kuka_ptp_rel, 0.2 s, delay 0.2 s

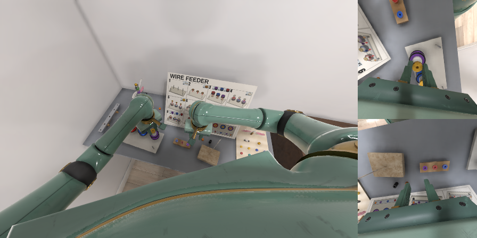R joints 39 40 -69 121 86 -116 135, 318 -159 91, 0 0 -100, 43 90 0, 36. L joints 36 8 -52 91 79 -132 129, 409 41 86, 0 0 -100, -46 89 0, 24. Torso joints 418. Base. Head -15 58. Camera 108 -18 641, 51 -14 -85, -26 -97 0

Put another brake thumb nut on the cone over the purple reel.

R: GRIP(35.0)
L: PTP_REL {A1 0.00, A2 0.01, A3 0.01, A4 -0.11, A5 -0.12, A6 0.17, A7 -0.18}
L: GRIP(0.3)
